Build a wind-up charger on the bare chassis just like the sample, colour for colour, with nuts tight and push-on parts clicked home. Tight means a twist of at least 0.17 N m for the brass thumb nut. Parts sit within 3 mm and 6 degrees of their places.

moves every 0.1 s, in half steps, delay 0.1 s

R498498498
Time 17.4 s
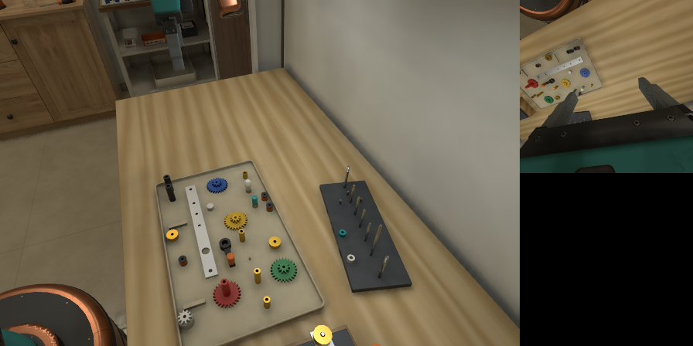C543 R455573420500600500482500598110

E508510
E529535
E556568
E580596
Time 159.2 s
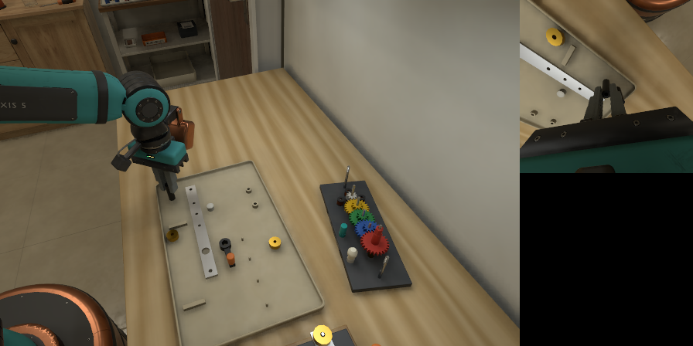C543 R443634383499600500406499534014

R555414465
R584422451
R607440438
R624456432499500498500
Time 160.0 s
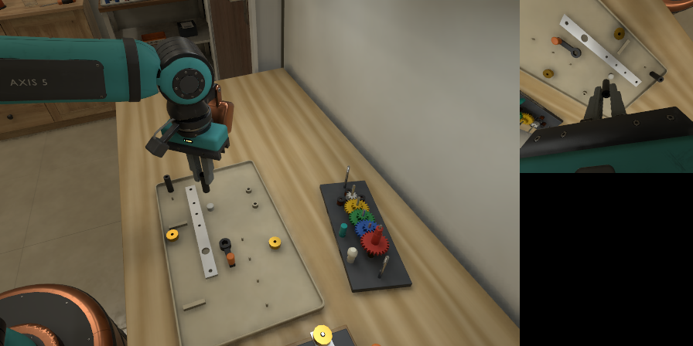C543 R471616369499600500406499534014

R627482429
R625484429
R625486429
R626488431
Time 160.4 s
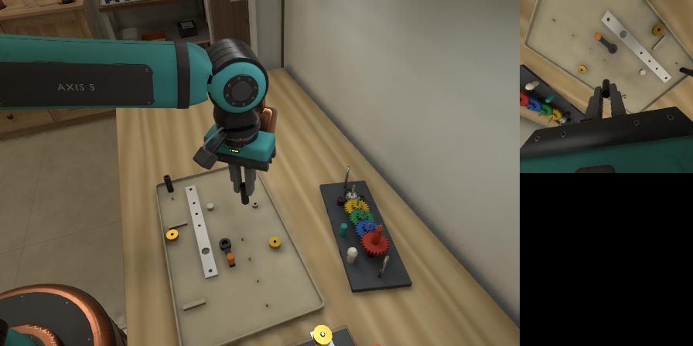C543 R494613356499600500406499534014

R631490434
R634490435
R633490437
R631488438
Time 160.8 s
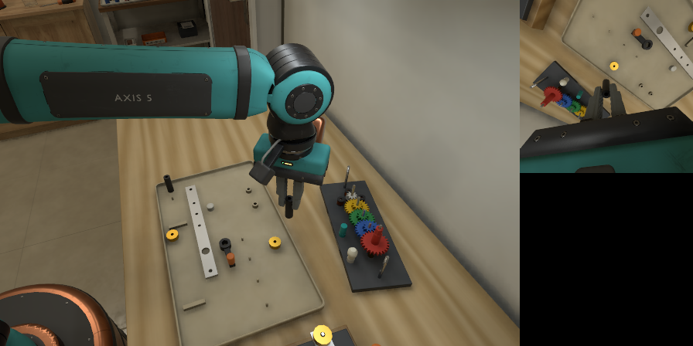C543 R512612347499600500406499534014

R629490439
R630494436
R622504437
R609514442
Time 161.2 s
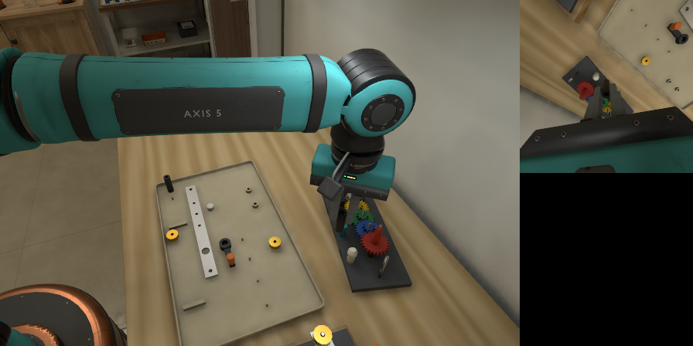C543 R533610337499600500406499534014

R580526456
R551532471
R526524484
hold
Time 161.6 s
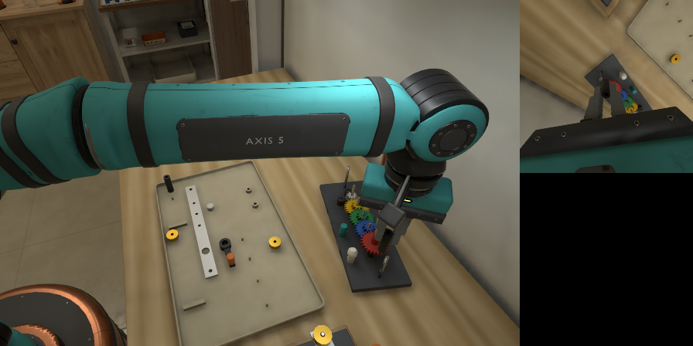C543 R548614329499600500406499534014

R502502499
hold
hold
R498498501
hold
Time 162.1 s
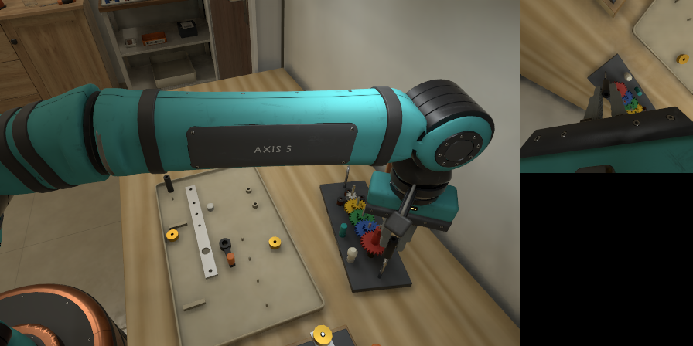C543 R550616329500600500406500534014

R500500500
R500504500
R502510499
R500514500
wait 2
